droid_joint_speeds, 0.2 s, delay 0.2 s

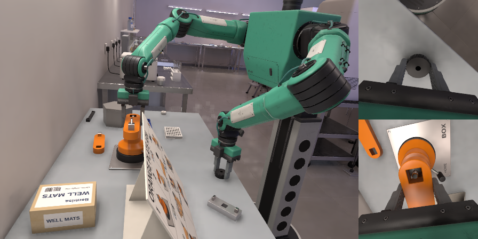R joints 95 -5 -127 55 -62 63 151, 695 54 170, 0 0 -100, -99 17 0, 54. L joints 74 45 -125 120 53 -59 109, 373 209 17, 0 0 -100, -33 94 0, 46. Torso joints 757. Base. Camera 817 959 515, -30 -89 -34, -95 29 9

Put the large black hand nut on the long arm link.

[-0.04, -0.02, -0.01, -0.05, -0.01, -0.01, -0.02, 0.60, 0.00, 0.00, 0.00, 0.00, 0.00, 0.00, 0.00, 0.67, 0.000, 0.000, 0.000, 0.00]
